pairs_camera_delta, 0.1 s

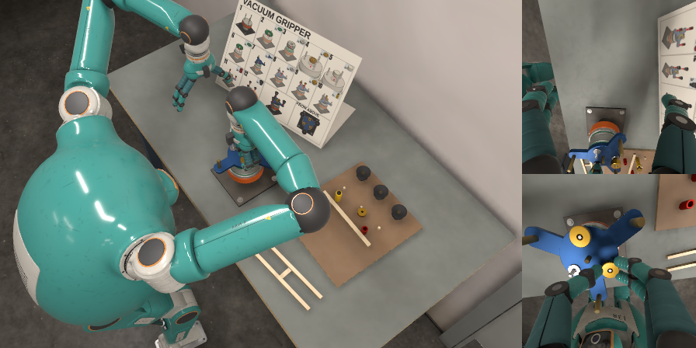R -42 -42 1346, 0 51 86, 50 75 -44, 15, tips 0 -17 145, 12 15 146, -12 16 146. L -163 -230 1439, 0 51 86, 82 -49 30, 126, tips 0 84 140, 12 -83 141, -12 -83 141. Base. Camera 1284, 0 -51 -86

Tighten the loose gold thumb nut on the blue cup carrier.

R: rotation rx=+0.1 ry=+7.4 rz=+12.5 grip=-15 thumb thumb_x=+0 thumb_y=+26 thumb_z=-13 index index_x=+0 index_y=-19 index_z=-8 middle middle_x=+0 middle_y=-21 middle_z=-9 | L: position x=+0 y=+0 z=+0 thumb thumb_x=+0 thumb_y=+1 thumb_z=+0 index index_x=+0 index_y=+1 index_z=+0 middle middle_x=+0 middle_y=+0 middle_z=+0 | base forward=+0 left=+0 turn_left=+0.0
